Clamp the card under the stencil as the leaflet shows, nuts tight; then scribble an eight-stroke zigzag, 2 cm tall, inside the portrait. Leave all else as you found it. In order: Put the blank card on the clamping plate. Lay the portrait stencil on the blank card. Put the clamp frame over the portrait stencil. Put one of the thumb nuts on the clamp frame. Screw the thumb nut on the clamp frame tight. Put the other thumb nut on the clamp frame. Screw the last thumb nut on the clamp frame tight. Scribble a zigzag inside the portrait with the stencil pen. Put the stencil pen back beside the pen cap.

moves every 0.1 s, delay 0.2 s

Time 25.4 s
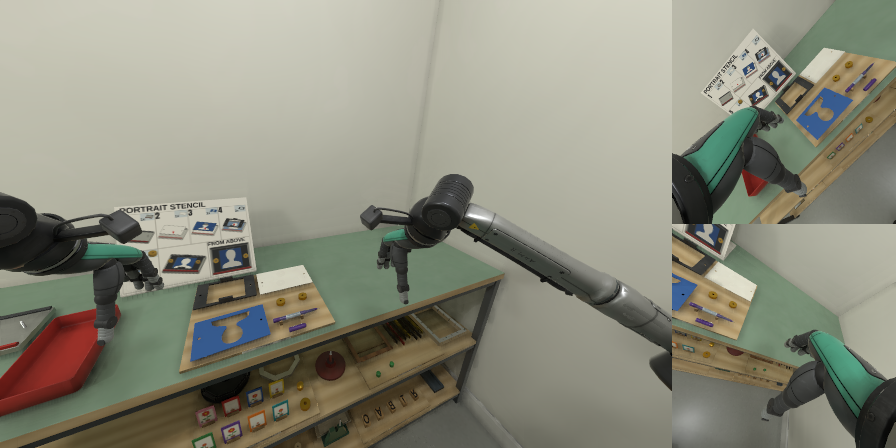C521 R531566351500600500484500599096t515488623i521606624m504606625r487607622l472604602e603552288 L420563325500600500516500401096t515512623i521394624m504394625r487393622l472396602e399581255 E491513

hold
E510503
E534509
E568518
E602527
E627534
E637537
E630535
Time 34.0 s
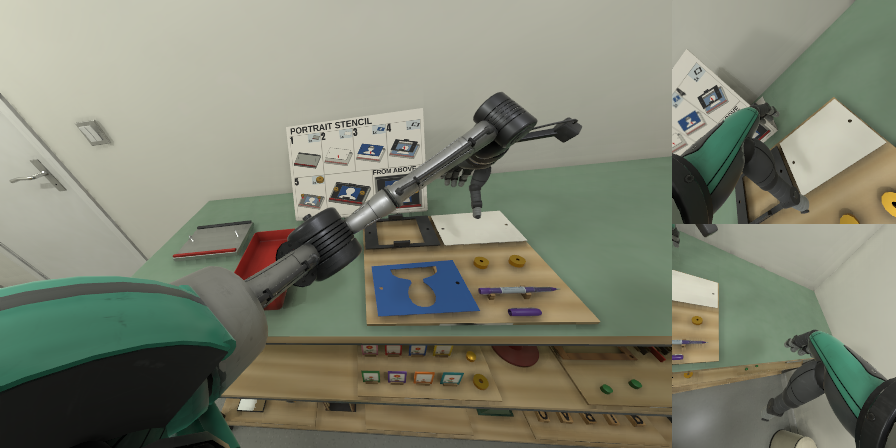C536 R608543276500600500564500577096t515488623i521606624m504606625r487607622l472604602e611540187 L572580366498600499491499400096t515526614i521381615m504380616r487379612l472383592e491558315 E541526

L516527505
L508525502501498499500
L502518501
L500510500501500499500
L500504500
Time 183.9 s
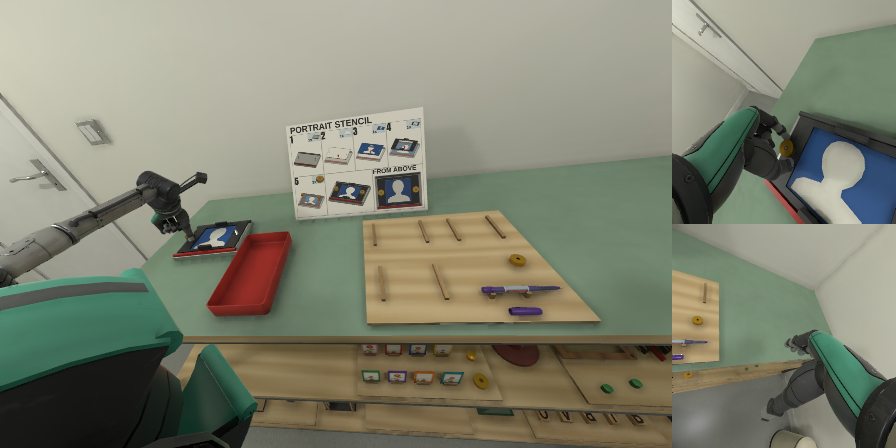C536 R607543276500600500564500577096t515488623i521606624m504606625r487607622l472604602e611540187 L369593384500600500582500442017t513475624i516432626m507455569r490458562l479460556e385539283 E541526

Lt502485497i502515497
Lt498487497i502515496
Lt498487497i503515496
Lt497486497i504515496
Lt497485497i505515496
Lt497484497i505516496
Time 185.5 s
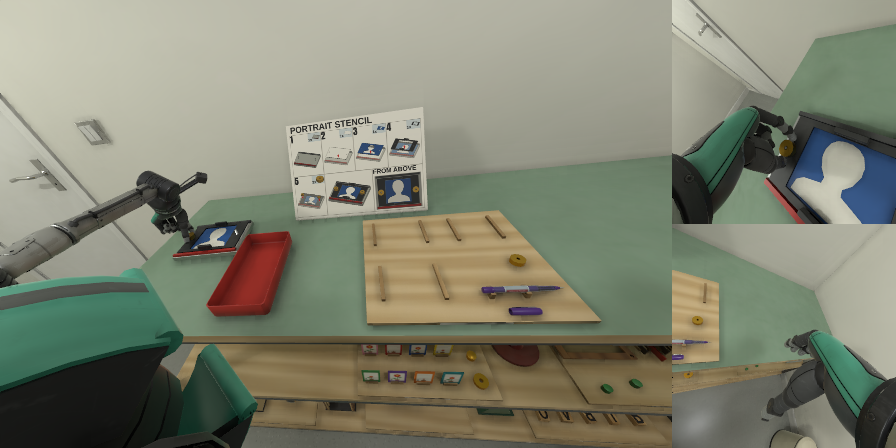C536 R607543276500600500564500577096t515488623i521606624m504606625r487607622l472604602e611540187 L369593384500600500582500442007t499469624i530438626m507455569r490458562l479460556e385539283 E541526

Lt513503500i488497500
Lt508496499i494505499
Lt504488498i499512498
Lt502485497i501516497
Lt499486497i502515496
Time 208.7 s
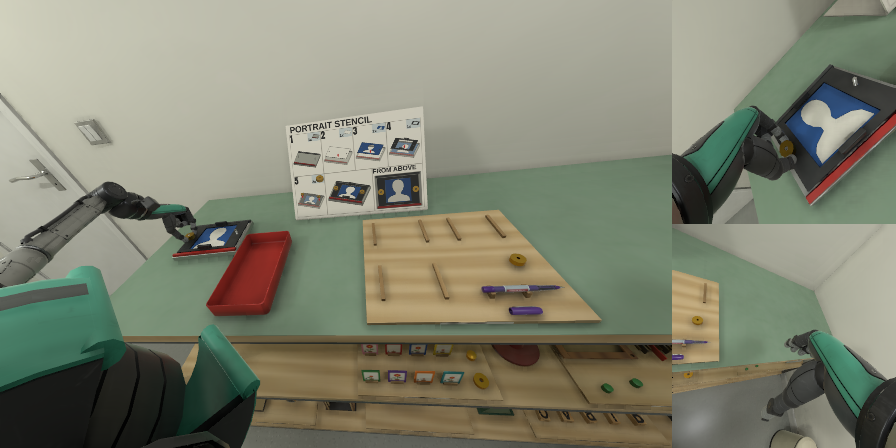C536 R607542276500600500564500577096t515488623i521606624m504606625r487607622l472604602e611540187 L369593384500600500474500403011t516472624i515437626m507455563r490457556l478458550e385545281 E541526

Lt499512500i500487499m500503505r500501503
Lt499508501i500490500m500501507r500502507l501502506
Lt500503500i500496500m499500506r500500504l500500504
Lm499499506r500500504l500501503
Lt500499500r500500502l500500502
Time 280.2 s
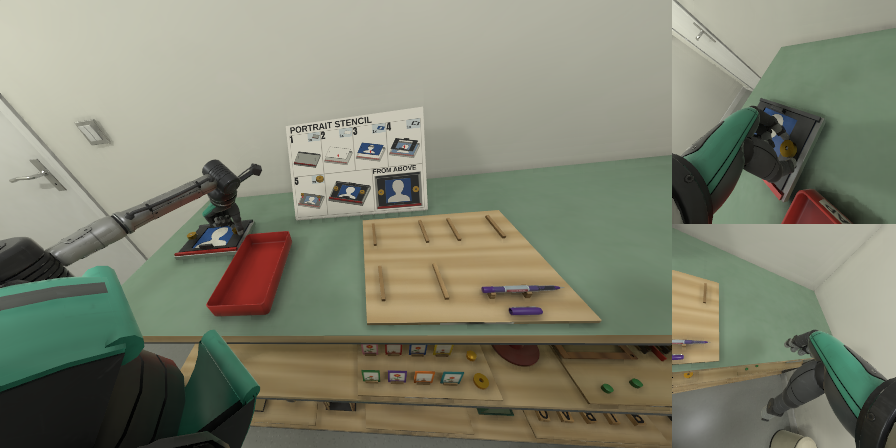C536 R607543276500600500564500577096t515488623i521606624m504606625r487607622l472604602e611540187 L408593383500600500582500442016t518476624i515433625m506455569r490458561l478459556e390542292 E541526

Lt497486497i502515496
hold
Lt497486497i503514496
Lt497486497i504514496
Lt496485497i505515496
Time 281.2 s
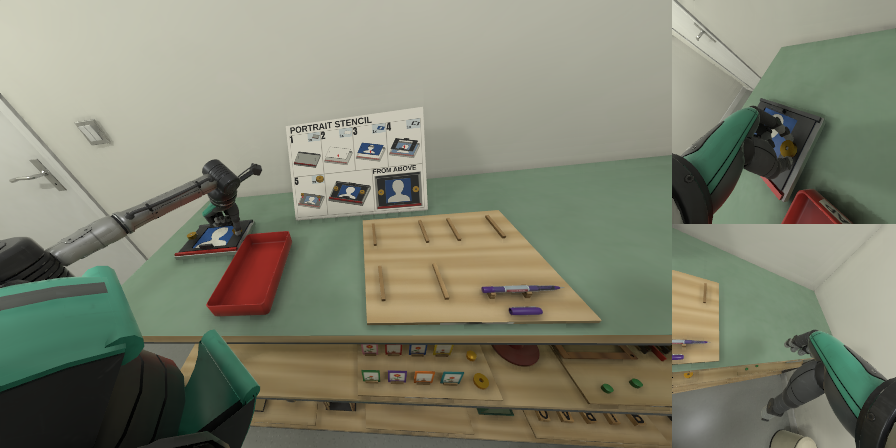C536 R607543276500600500564500577096t515488623i521606624m504606625r487607622l472604602e611540187 L408593383499600500582500442007t505469624i527440626m506455569r490458561l478459556e390542292 E541526

Lt496499500i504501499
Lt496502500i504499500
Lt499504500i501497500
Lt506507500i495493500
Lt513508500i488492500
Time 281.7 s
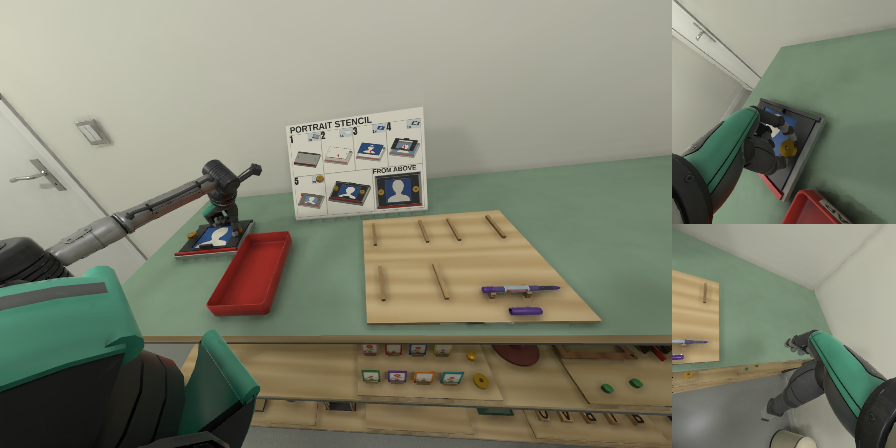C536 R607543276500600500564500577096t515488623i521606624m504606625r487607622l472604602e611540187 L408593383500600500582500442008t500470624i532439626m506455569r490458561l478459556e390542292 E541526

Lt516506500i484494500
Lt512502500i488499500
Lt507494499i495506499
Lt502487497i500513497
Lt501485497i502516497
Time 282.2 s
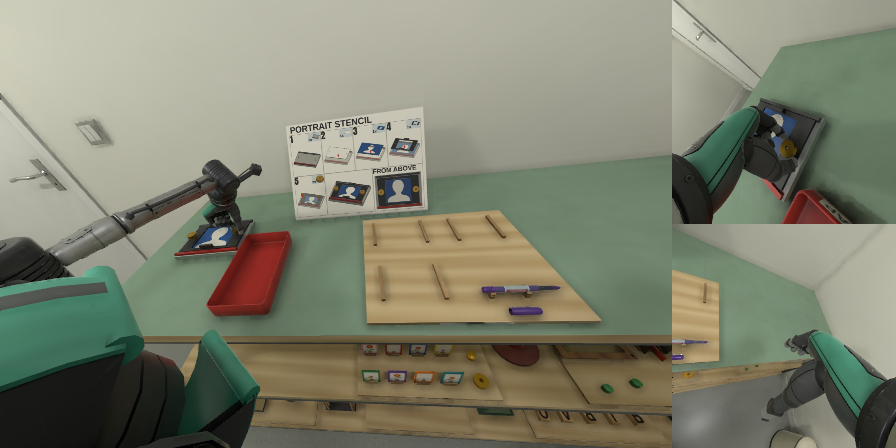C536 R607543276500600500564500577096t515488623i521606624m504606625r487607622l472604602e611540187 L408593383500600500582500442015t517475624i515434625m506455569r490458561l478459556e390542292 E541526

Lt497487497i502514496
Lt497487497i503514496
Lt497486496i504514495
Lt496485496i504514495
Lt496484496i504515495
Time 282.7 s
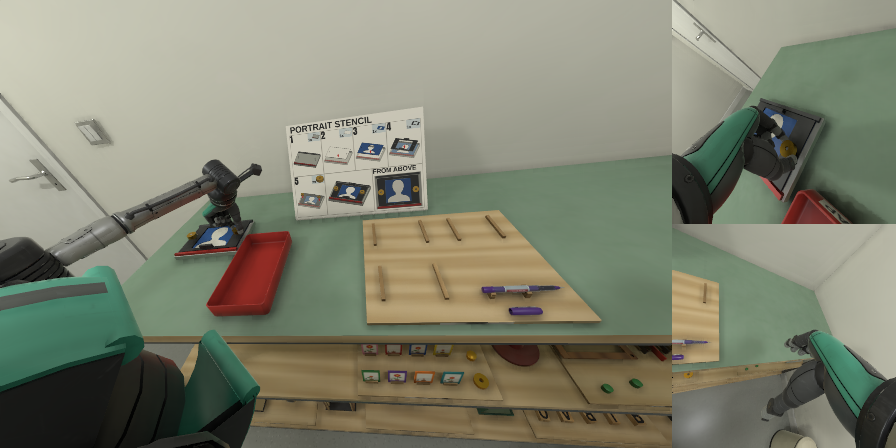C536 R607543276500600500564500577096t515488623i521606624m504606625r487607622l472604602e611540187 L408593383499600500582500442012t515473624i518437626m506455569r490458561l478459556e390542292 E541526

Lt496483497i503516496
Lt498483497i503516495
Lt500482498i501516496
Lt502483497i499516495
Lt496498500i503502500
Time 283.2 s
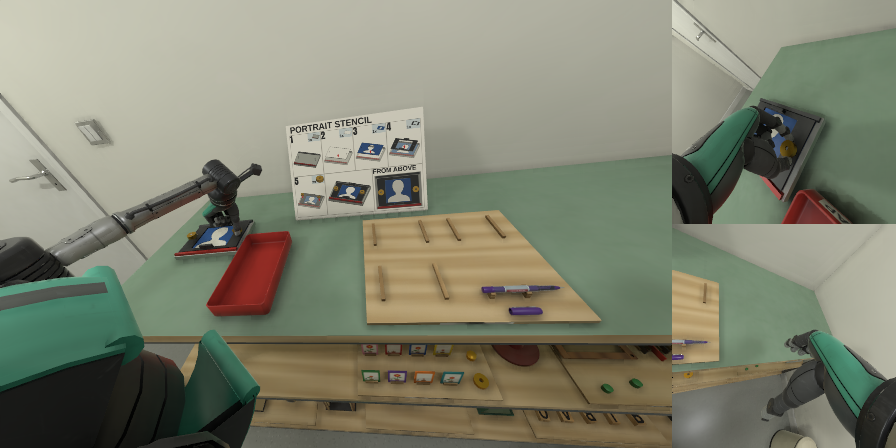C536 R607543276500600500564500577096t515488623i521606624m504606625r487607622l472604602e611540187 L408593383499600500582500442005t505469624i528441626m506455569r490458561l478459556e390542292 E541526

Lt495502500i504499500
Li502497500
Lt502506500i497494500
Lt510508500i490492500
Lt516508500i485493500
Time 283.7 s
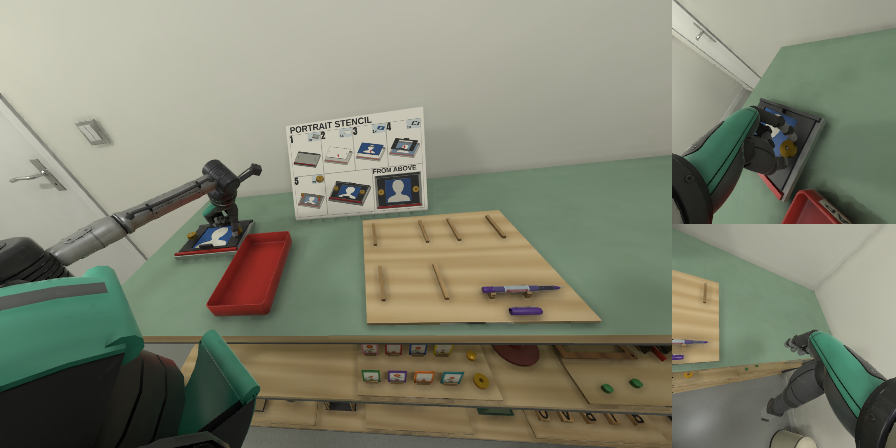C536 R607543276500600500564500577096t515488623i521606624m504606625r487607622l472604602e611540187 L408593383500600500582500442010t501471624i530438626m506455569r490458561l478459556e390542292 E541526

Lt515504500i486497500
Lt509497499i492503499
Lt504489498i499511498
Lt501484497i502516497
Lt498486497i503515496
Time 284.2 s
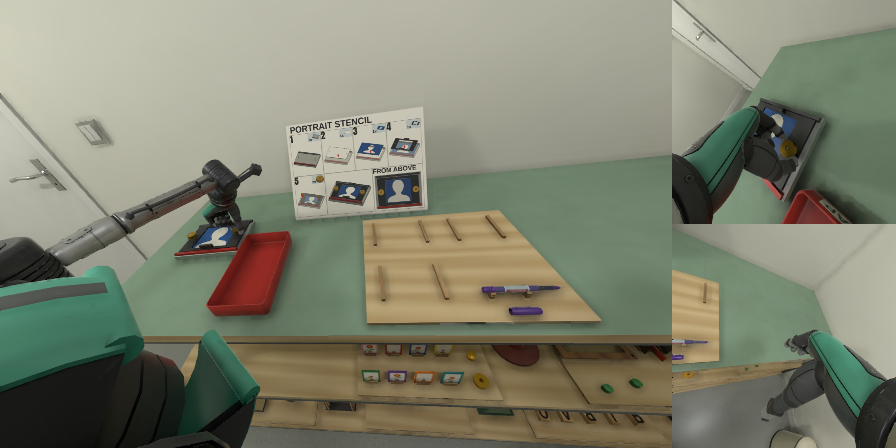C536 R607543276500600500564500577096t515488623i521606624m504606625r487607622l472604602e611540187 L408593383500600500582500442014t517474624i515435625m506455569r490458561l478459556e390542292 E541526

Lt497487497
Lt497486496i503514495
Lt496486496i503514495
Lt496484496i504515495
Lt496484497i504516496
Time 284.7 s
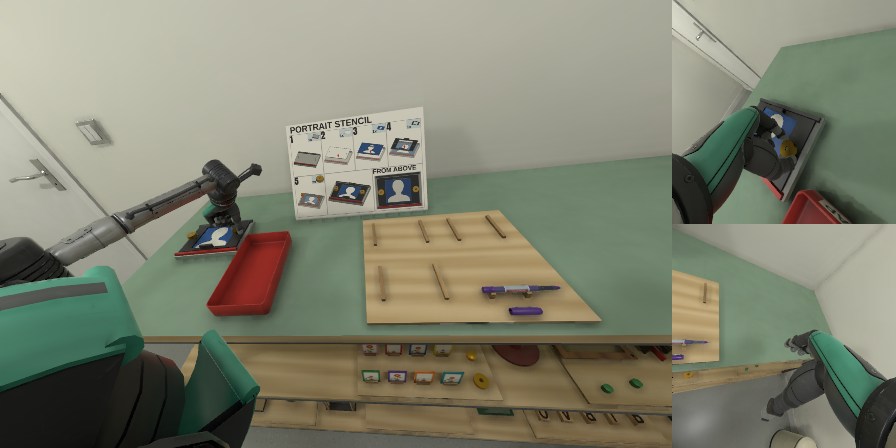C536 R607543276500600500564500577096t515488623i521606624m504606625r487607622l472604602e611540187 L408593383500600500582500442012t514473624i518436625m506455569r490458561l478459556e390542292 E541526

Lt498483497i504516496
Lt499483497i502516495
Lt501483497i499516495
Lt496497500i503503500
Lt496500500i504500500
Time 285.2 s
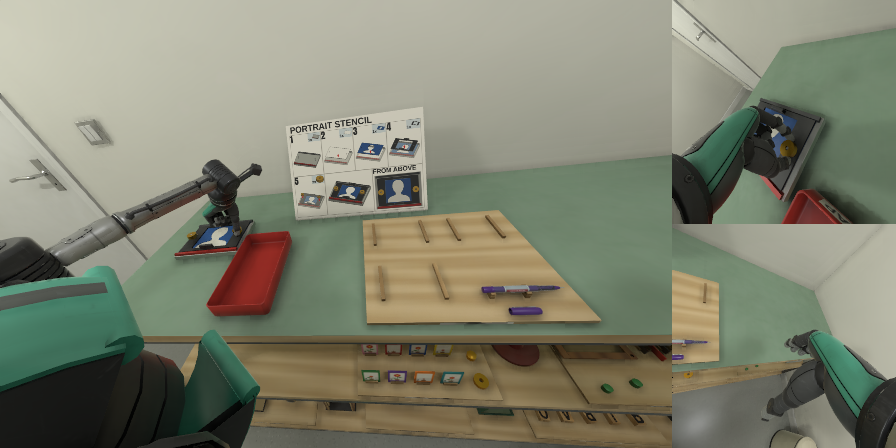C536 R607543276500600500564500577096t515488623i521606624m504606625r487607622l472604602e611540187 L408593383500600500582500442005t504468624i529441626m506455569r490458561l478459556e390542292 E541526

Lt496502500i504499500
Lt500504500i500496499
Lt507508500i493493500
Lt514508500i486492500
Lt516506500i484494500
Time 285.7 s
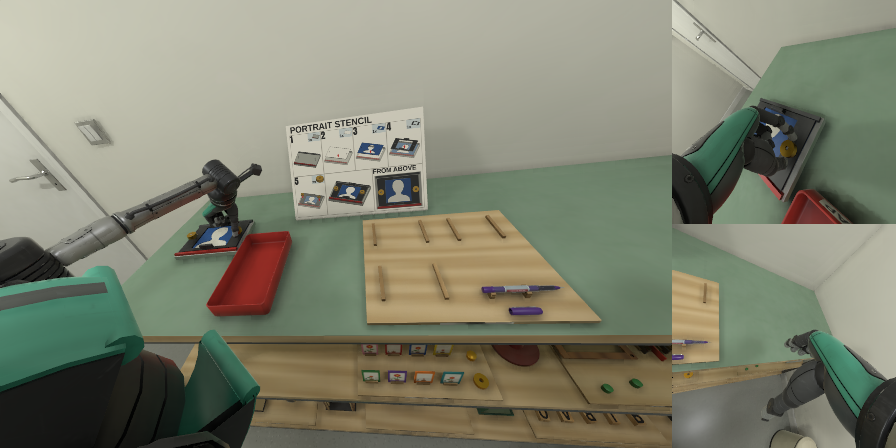C536 R607543276500600500564500577096t515488623i521606624m504606625r487607622l472604602e611540187 L408593383500600500582500442010t502471624i530438625m506455569r490458561l478459556e390542292 E541526

Lt512500500i490500500
Lt505493499i496508499
Lt501486497i501515497
Lt500485497i502516496
Lt497487497
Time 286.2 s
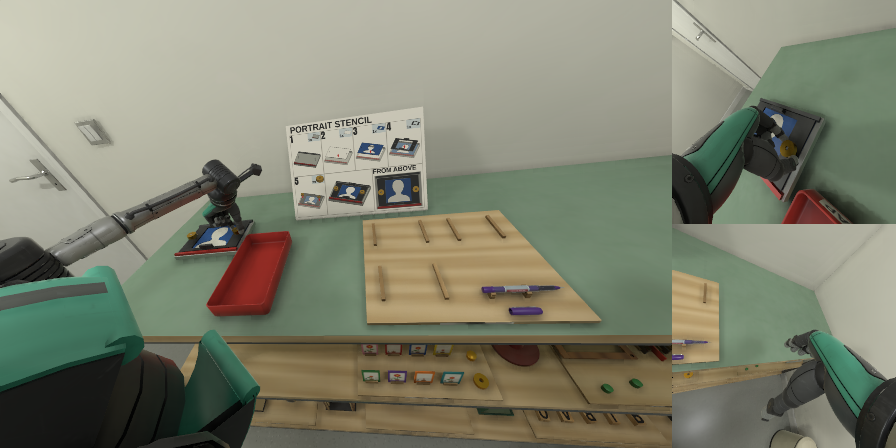C536 R607543276500600500564500577096t515488623i521606624m504606625r487607622l472604602e611540187 L408593383500600500582500442013t517473624i515436626m506455569r490458561l478459556e390542292 E541526

Lt497487497i503514496
Lt496486497i504514496
Lt496485496i505515495
Lt496484496i505515495
Lt497483497i504516495
Lt498482497i502516495
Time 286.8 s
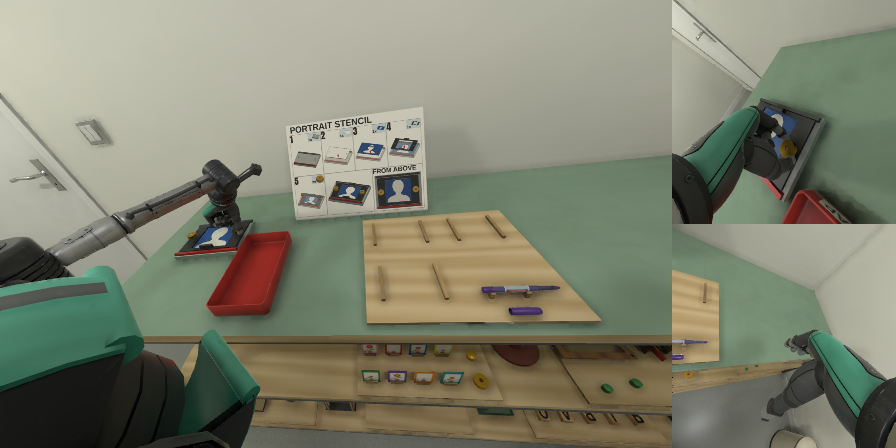C536 R607543276500600500564500577096t515488623i521606624m504606625r487607622l472604602e611540187 L408593383499600500582500442010t510472624i523438626m506455569r490458561l478459556e390542292 E541526

Li500516496
Lt502483497i497516496
Lt496499500i503501500
Lt495502500i504498499
Lt497504500i502497499
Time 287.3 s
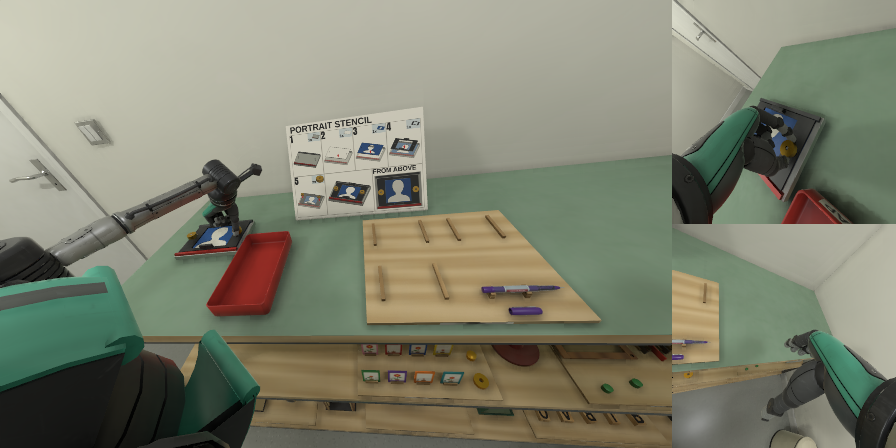C536 R607543276500600500564500577096t515488623i521606624m504606625r487607622l472604602e611540187 L408593383499600500582500442004t502467624i530441626m506455569r490458561l478459556e390542292 E541526

Lt504507500i497494500
Lt512508500i489492500
L500500500t517507500i485493500
Lt514503500i487498500
Lt508496499i494505499
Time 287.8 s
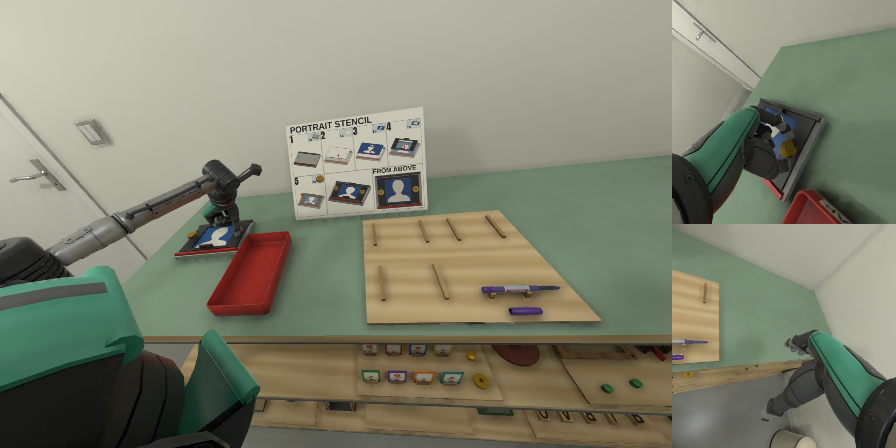C536 R607543276500600500564500577096t515488623i521606624m504606625r487607622l472604602e611540187 L408593383500600500582500442018t513476624i519432625m506455569r490458561l478459556e390542292 E541526

Lt502488498i499513498
Lt501484497i502516497
Lt497486497
Li502514496
Lt496486496i503514495
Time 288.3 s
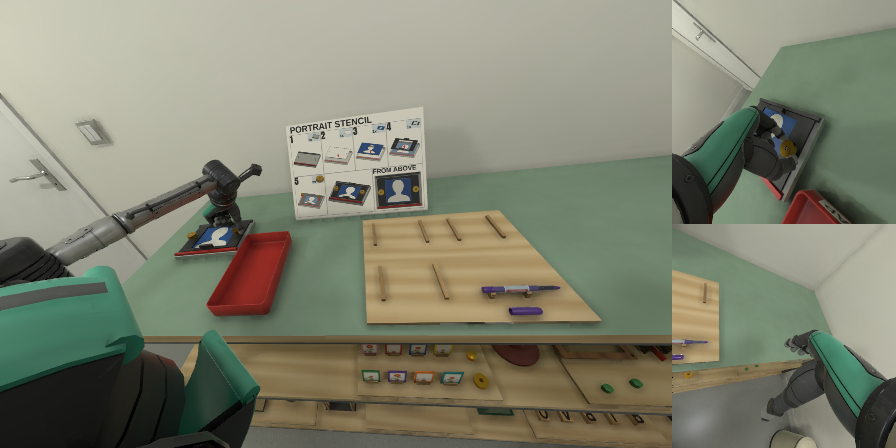C536 R607543276500600500564500577096t515488623i521606624m504606625r487607622l472604602e611540187 L408593383499600500582500442012t517473624i516436626m506455569r490458561l478459556e390542292 E541526

Lt496485496i504515495
Lt496484496i505515495
Lt496483497i504515496
Lt497483497i503516495
Lt499482497i501516495
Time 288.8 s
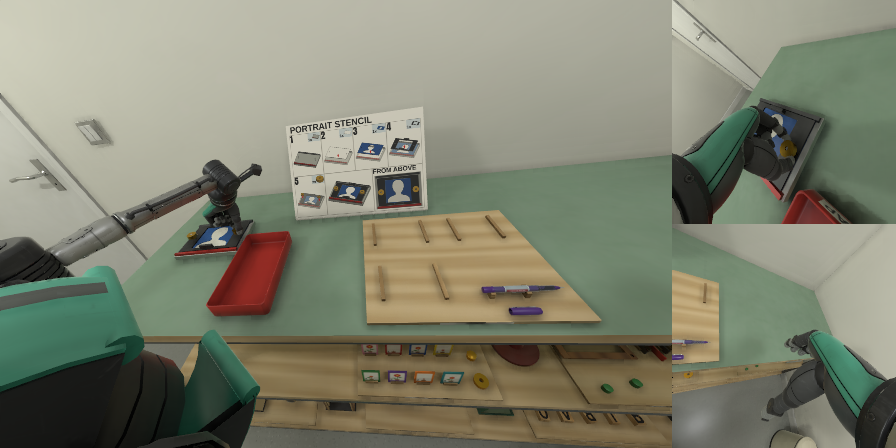C536 R607543276500600500564500577096t515488623i521606624m504606625r487607622l472604602e611540187 L408593383499600500582500442010t509471624i524438626m506455569r490458561l478459556e390542292 E541526

Li499516495
Lt496498500i503503500
Lt496501500i504499500
Lt496502500i503498500
Lt501505500i499495500
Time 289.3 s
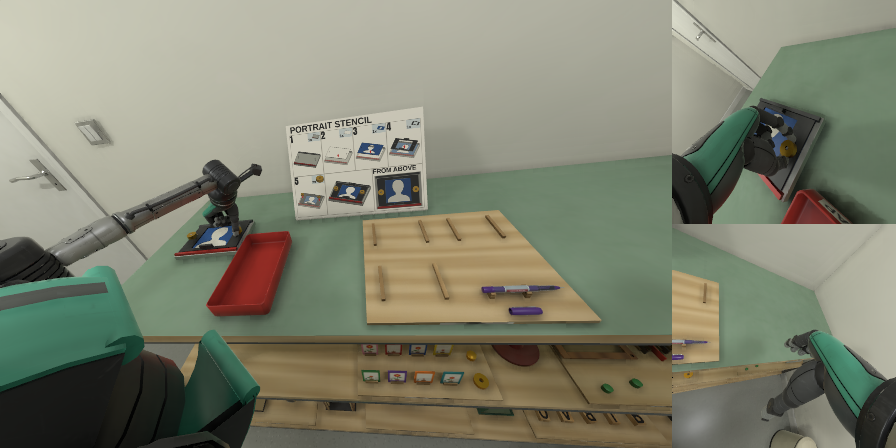C536 R607543276500600500564500577096t515488623i521606624m504606625r487607622l472604602e611540187 L408593383499600500582500442005t501468624i531441626m506455569r490458561l478459556e390542292 E541526

Lt509508500i492493500
Lt515508500i485493500
Lt516505500i485495500
Lt510499499i491501499
Lt505491498i498509498
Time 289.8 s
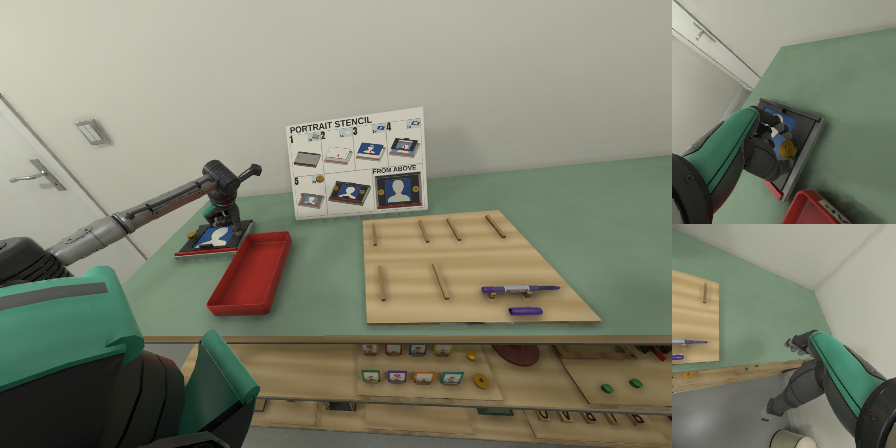C536 R607543276500600500564500577096t515488623i521606624m504606625r487607622l472604602e611540187 L408593383500600500582500442017t514477624i518433626m506455569r490458561l478459556e390542292 E541526

Lt501485497i501515497
Lt497486498i502515497
hold
Lt497487497i504514496
Lt496486496i504515495
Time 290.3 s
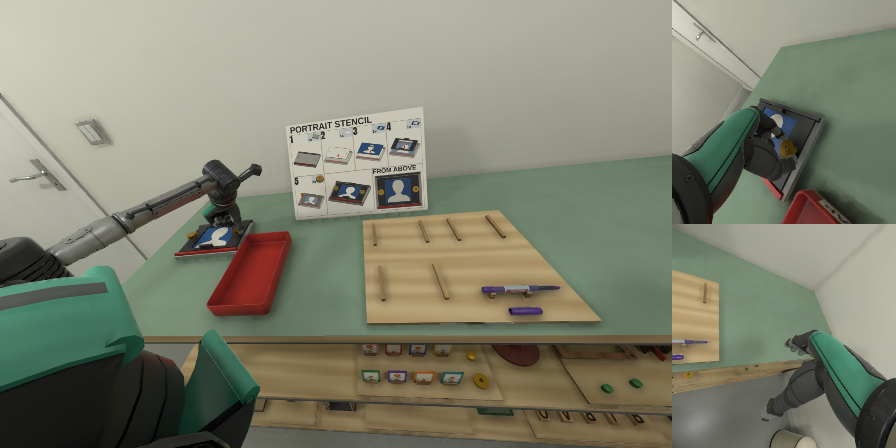C536 R607543276500600500564500577096t515488623i521606624m504606625r487607622l472604602e611540187 L408593383499600500582500442012t516473624i515436626m506455569r490458561l478459556e390542292 E541526

Lt496485496i505515495
Lt496484496i504516495
Lt497483497i503516495
Lt499482497i501516495
Li499516496
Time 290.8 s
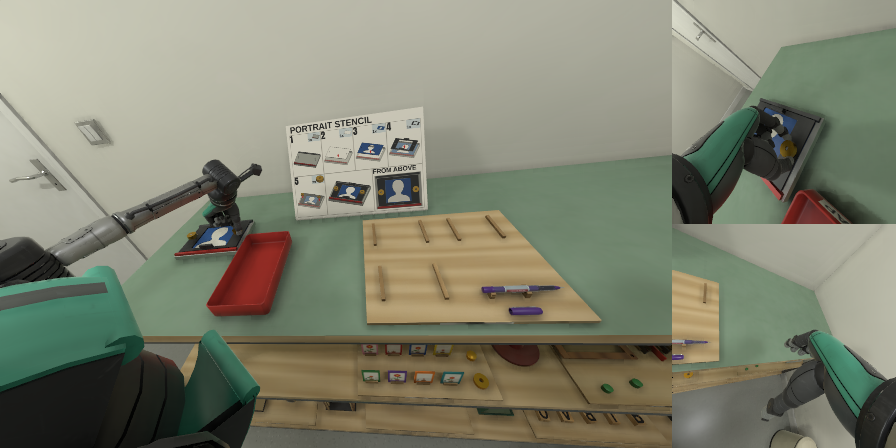C536 R607543276500600500564500577096t515488623i521606624m504606625r487607622l472604602e611540187 L408593383499600500582500442009t508471624i524438626m506455569r490458561l478459556e390542292 E541526

Lt496496500i503504500
Lt496499500i504501500
Lt495501500i504499499
Lt499504500i501497499
Lt506507500i495493500
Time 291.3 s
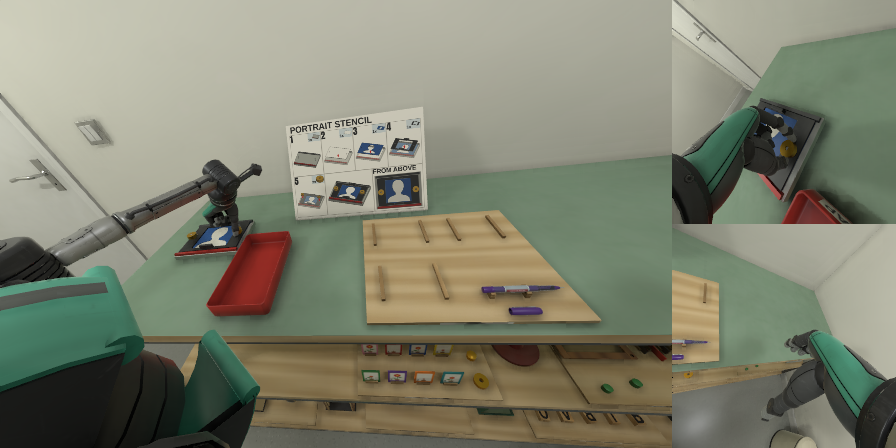C536 R607543276500600500564500577096t515488623i521606624m504606625r487607622l472604602e611540187 L408593383500600500582500442005t501468624i531441626m506455569r490458561l478459556e390542292 E541526

Lt513508500i488492500
Lt516506500i484494500
Lt512502500i488499500
Lt507494499i495506499
Lt502487498i500513498
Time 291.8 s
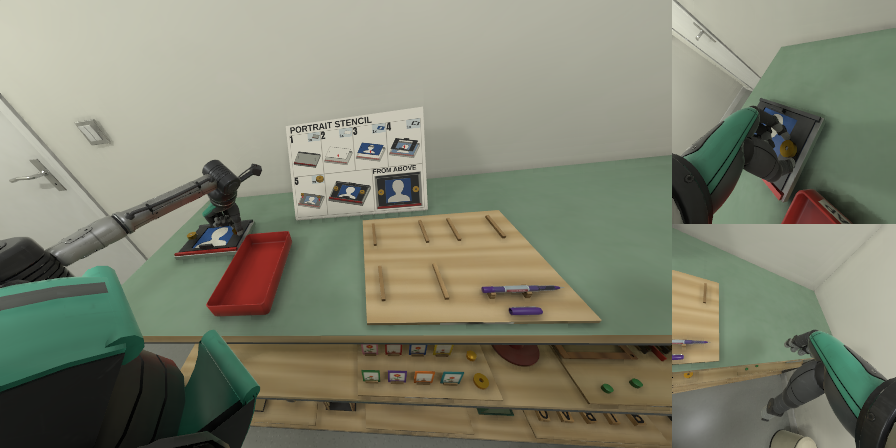C536 R607543276500600500564500577096t515488623i521606624m504606625r487607622l472604602e611540187 L408593383500600500582500442017t517476624i515433625m506455569r490458561l478459556e390542292 E541526

Lt501484497i502516497
Lt497487497
Lt497487497i503514496
Lt496486496i504514495
Lt496485496i505515495
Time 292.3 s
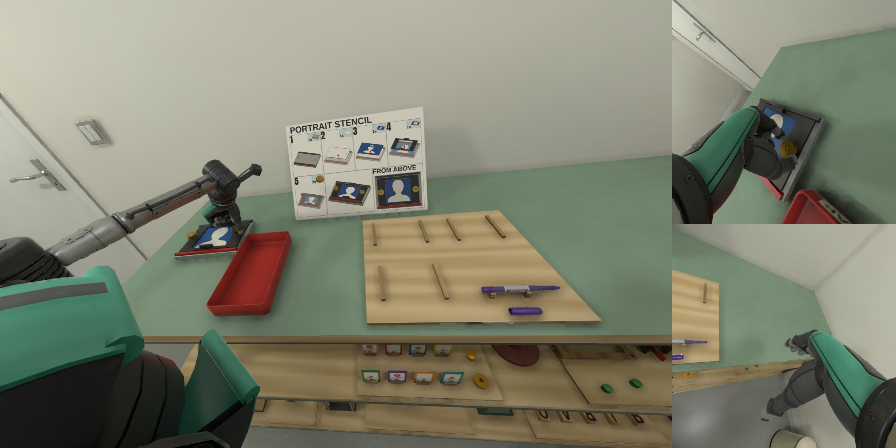C536 R607543276500600500564500577096t515488623i521606624m504606625r487607622l472604602e611540187 L408593384499600500582500442012t516473624i516437626m506455569r490458561l478459556e390542292 E541526

Lt496484496i505515495
Lt497483497
Lt498483497i502516495
Lt500483497i500516495
Lt502483497
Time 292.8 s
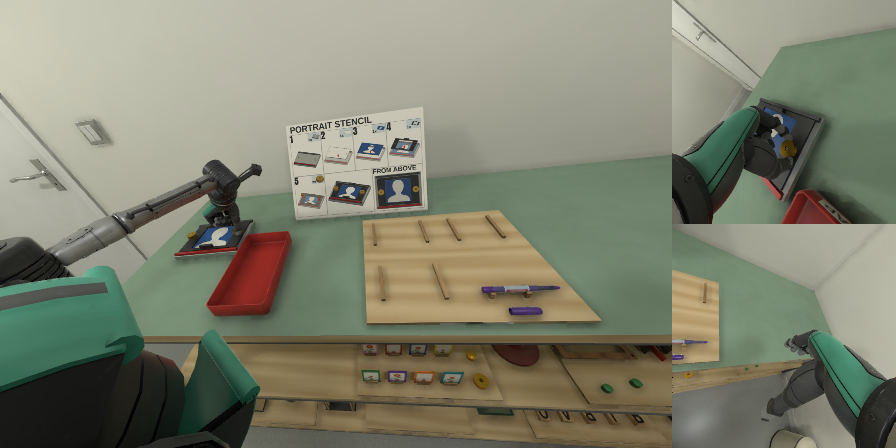C536 R607543276500600500564500577096t515488623i521606624m504606625r487607622l472604602e611540187 L408593383499600500582500442008t507470624i525438626m506455569r490458561l478459556e390542292 E541526

Lt496498500i503502500
Lt495501500i505499500
Lt497503500i504498500
Lt502506500i498495500
Lt510508500i490492500
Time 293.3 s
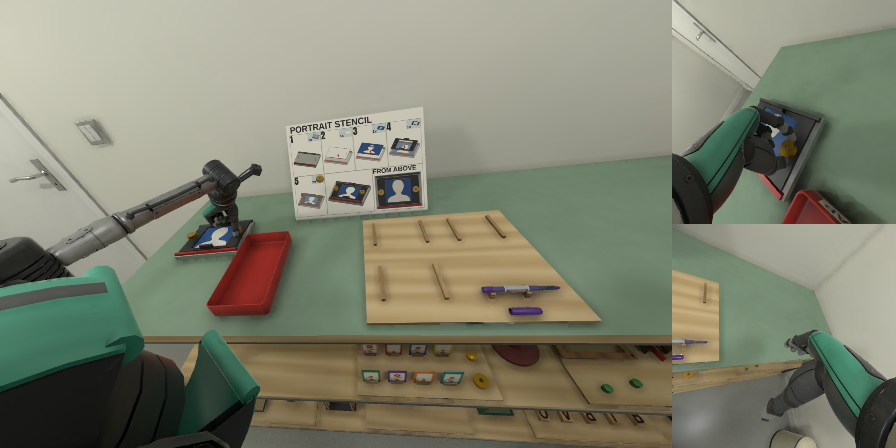C536 R607543276500600500564500577096t515488623i521606624m504606625r487607622l472604602e611540187 L408593383499600500582500442006t500469624i532440625m506455569r490458561l478459556e390542292 E541526

Lt516507500i485493500
Lt515504500i486497500
Lt509497499i492503499
Lt503490498i498511498
Lt501485497i502516497
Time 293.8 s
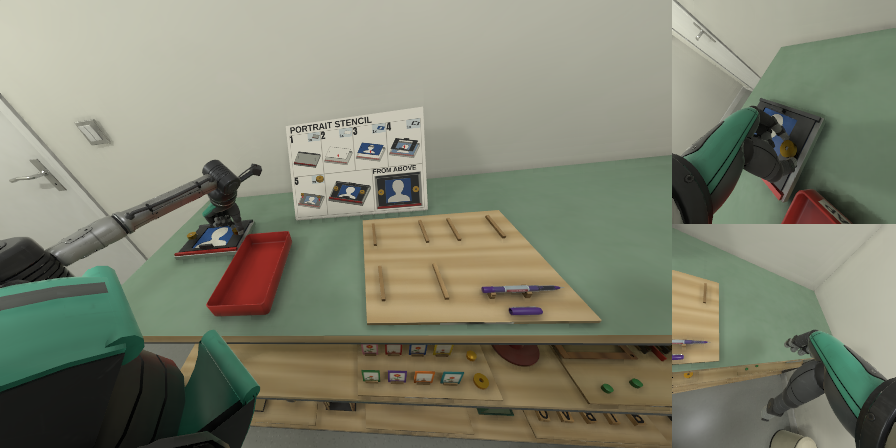C536 R607543276500600500564500577096t515488623i521606624m504606625r487607622l472604602e611540187 L408593383500600500582500442015t518475624i515434625m506455569r490458561l478459556e390542292 E541526

Lt497486497i502515497
hold
Lt497486497i503514496
Lt497486497i505514495
Lt496485497i505515495
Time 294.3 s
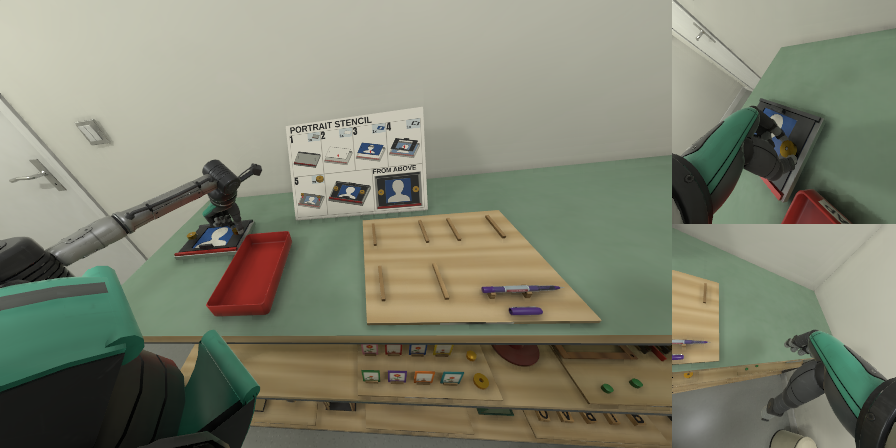C536 R607543276500600500564500577096t515488623i521606624m504606625r487607622l472604602e611540187 L408593383499600500582500442012t515473624i516437626m506455569r490458561l478459556e390542292 E541526

Lt496484497i504515495
Lt497483497i502516496
Lt499482497i502516496
Li500516495
Lt496497499i504503499
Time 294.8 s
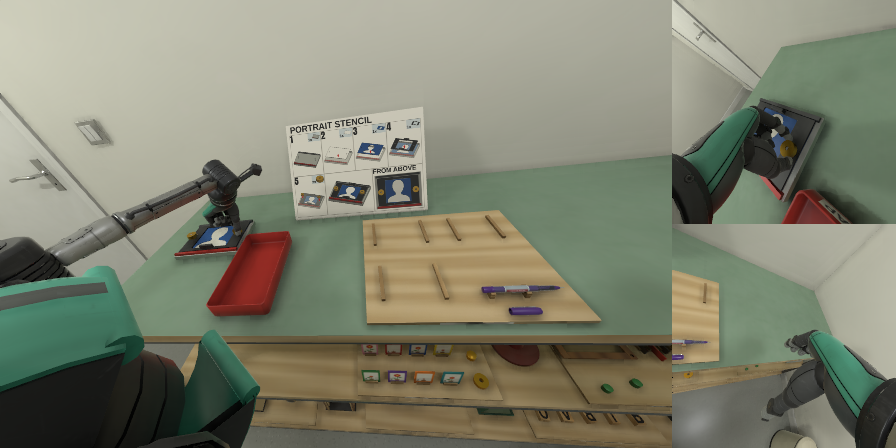C536 R607543276500600500564500577096t515488623i521606624m504606625r487607622l472604602e611540187 L408593383499600500582500442007t506470624i526439626m506455569r490458561l478459556e390542292 E541526

Lt496500500i504500500
Lt495502500i503498500
Lt500504500i500496500
Lt507507500i493493500
Lt514508500i486492500
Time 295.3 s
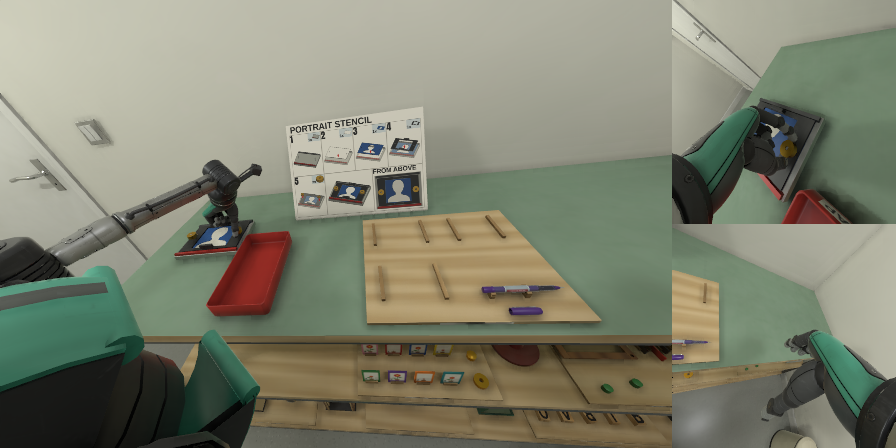C536 R607543276500600500564500577096t515488623i521606624m504606625r487607622l472604602e611540187 L408593383500600500582500442007t500470624i532440626m506455569r490458561l478459556e390542292 E541526

Lt516506500i484494500
Lt512500499i490500499
Lt506492498i497508498
Lt502486497i501515497
Lt501485497i502515497
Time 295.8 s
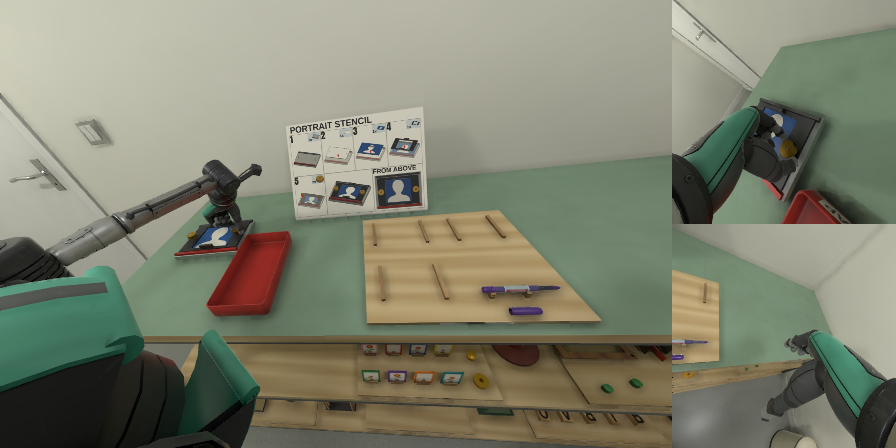C536 R607543276500600500564500577096t515488623i521606624m504606625r487607622l472604602e611540187 L408593383500600500582500442015t518475623i516434625m506455569r490458561l478459556e390542292 E541526

Lt497487498
Lt497487497i503514496
Lt496486497i504514496
Lt495485496i504515495
Lt495484497i504515495
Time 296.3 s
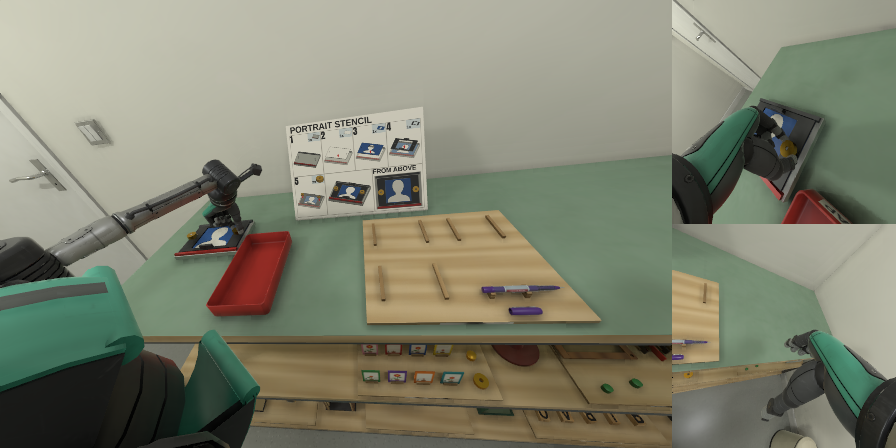C536 R607543276500600500564500577096t515488623i521606624m504606625r487607622l472604602e611540187 L408593383499600500582500442012t516473624i517436626m506455569r490458561l478459556e390542292 E541526

Lt496483497i503516495
Lt498483497i502516495
Lt501483497i500516495
Lt503484497
Lt496499500i504502500
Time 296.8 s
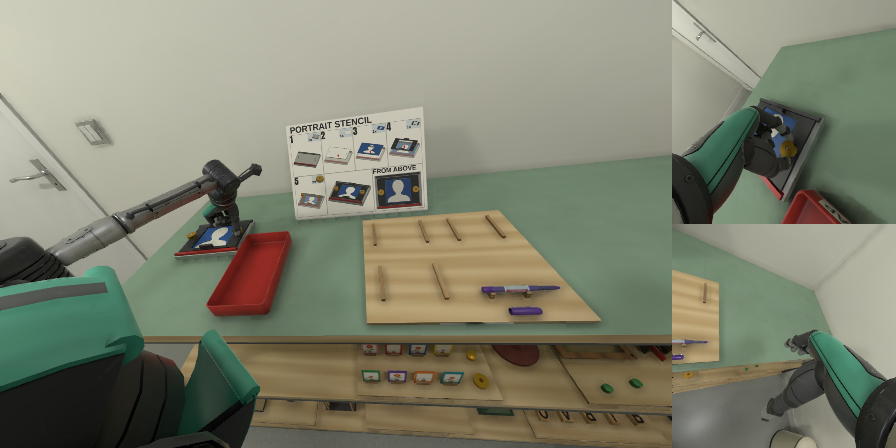C536 R607543276500600500564500577096t515488623i521606624m504606625r487607622l472604602e611540187 L408593383500600500582500442005t504468624i528441625m506455569r490458561l478459556e390542292 E541526

Lt495502500i505499500
Lt497504500i503497500
Lt504506500i497494500
Lt512508500i489492500
Lt517507500i484493500
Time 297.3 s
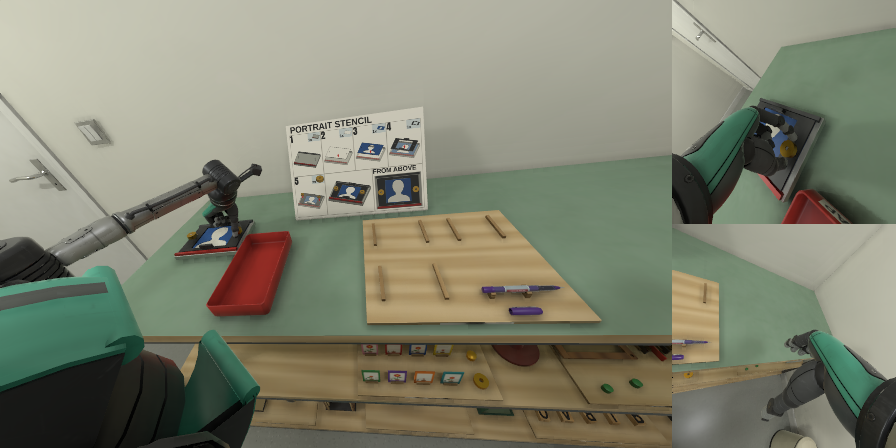C536 R607543276500600500564500577096t515488623i521606624m504606625r487607622l472604602e611540187 L408593383500600500582500442010t502472624i530437625m506455569r490458561l478459556e390542292 E541526

Lt514503500i487498500
Lt508496499i494505499
Lt502488498i499512498
Lt501484497i502516497
L500500500t497486497
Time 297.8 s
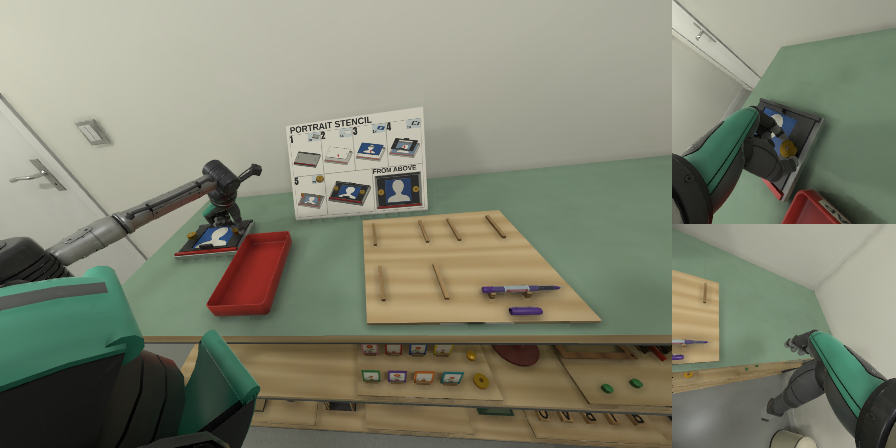C536 R607543276500600500564500577096t515488623i521606624m504606625r487607622l472604602e611540187 L408593383500600500582500442013t518474624i516436625m506455569r490458561l478459556e390542292 E541526

Li503514496
Lt496486496
Lt496485497i504515495
Lt496484496i504515495
Lt496483497i504515495
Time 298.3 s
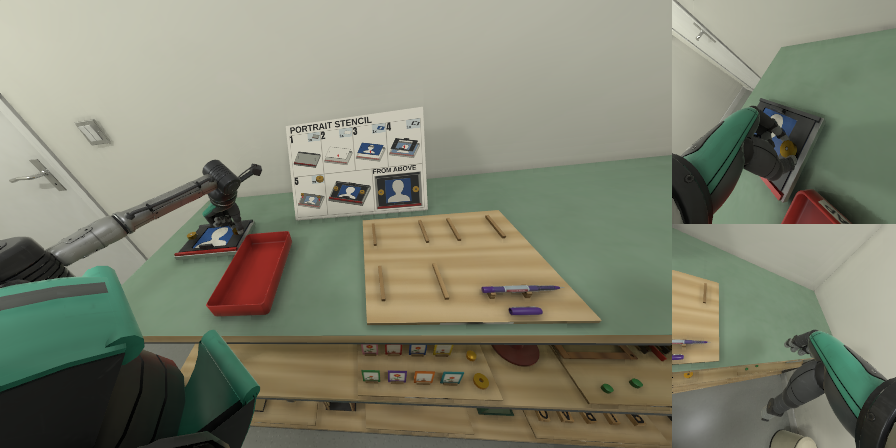C536 R607543276500600500564500577096t515488623i521606624m504606625r487607622l472604602e611540187 L408593384499600500582500442012t513473624i519437626m506455569r490458561l478459556e390542292 E541526

Lt498482497i503516495
Lt500482497i501516495
Lt502483497i499516495
Lt497498500i503502500
Lt496501500i504499500
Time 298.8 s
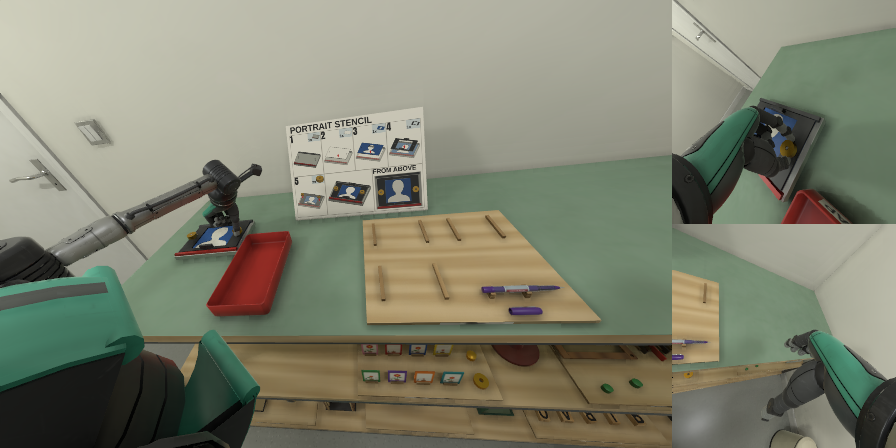C536 R607543276500600500564500577096t515488623i521606624m504606625r487607622l472604602e611540188 L408593383500600500582500442005t504468624i529441625m506455569r490458561l478459556e390542292 E541526

Lt496502500i503497500
Lt501505500i499495500
Lt508508500i491492500
Lt515508500i485493500
Lt516505500i485495500
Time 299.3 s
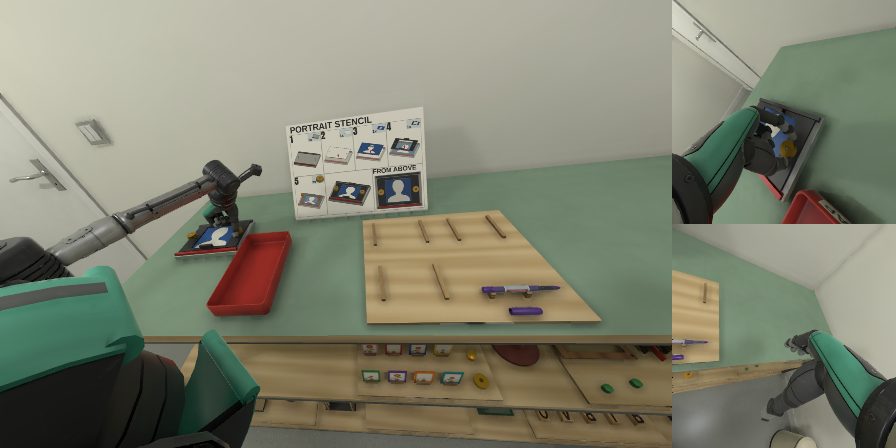C536 R607543276500600500564500577096t515488623i521606624m504606625r487607622l472604602e611540187 L408593383500600500582500442011t503472624i529437625m506455569r490458561l478459556e390542292 E541526

Lt510499499i491502499
Lt505491498i498509498
Lt501485497i501515497
Lt497486497i502515497
hold
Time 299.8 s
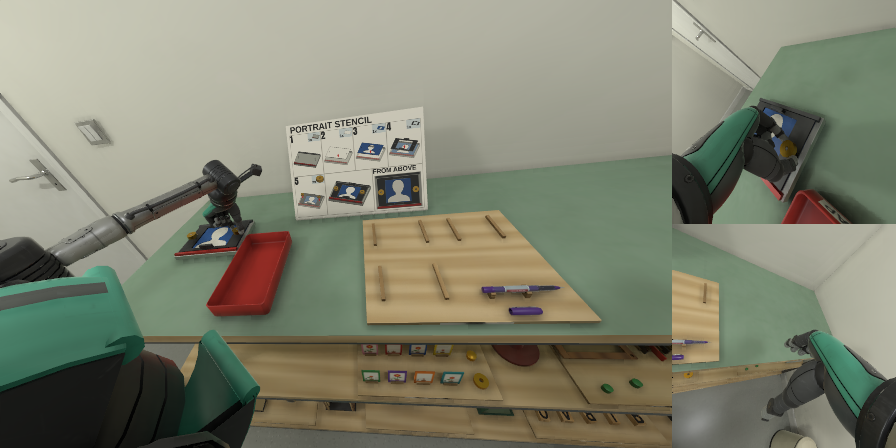C536 R607543276500600500564500577096t515488623i521606624m504606625r487607622l472604602e611540187 L408593383500600500582500442013t517474623i516436625m506455569r490458561l478459556e390542292 E541526

Lt497486497i503514496
Lt497486497i504514496
L500500499t496485497i505515496
Lt496484497i505515496
Lt497483497i504516495
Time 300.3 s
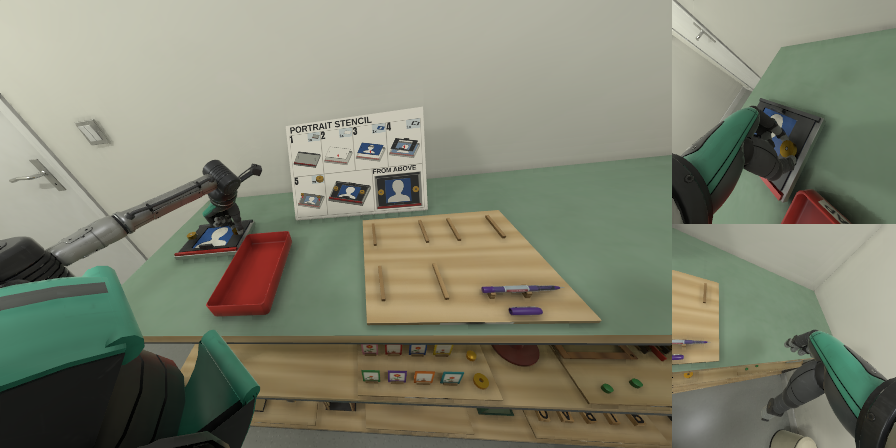C536 R607543276500600500564500577096t515488623i521606624m504606625r487607622l472604602e611540187 L408593383499600500582500442012t513473624i519437626m506455569r490458561l478459556e390542292 E541526

Lt499483497i502517495
Lt500483497
Lt496497500i503503500
Lt496500500i503500500
Lt496502500i504498500
